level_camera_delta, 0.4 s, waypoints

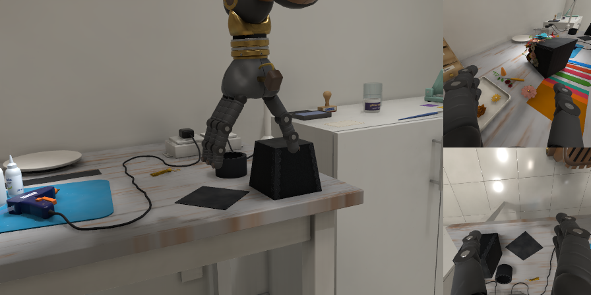R 44 163 701, 0 100 0, -92 0 -39, 126, tips 0 -75 145, 23 74 147, 0 74 147, -23 74 147. L -845 157 569, 43 28 86, 87 14 -48, 126, tips 0 76 145, 23 -74 147, 0 -74 147, -23 -74 147. Camera 1038, -1 22 98, 100 5 0

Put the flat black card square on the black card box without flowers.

R486532519506552515500 L500501501
